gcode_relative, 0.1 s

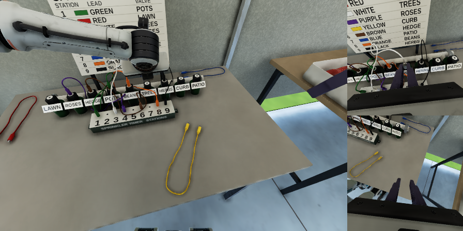R 426 -367 269, 31 15 -94, 43 -90 0, 32. L 624 108 179, 69 18 -70, 25 -97 0, 12. Base. Head 0 50. Camera 147 0 496, 64 0 -76, 0 -100 0

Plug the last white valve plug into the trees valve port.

T2 G91 G1 X6.8 Y1.6 Z-9.3 A0.0 B0.0 C0.0 S0.0
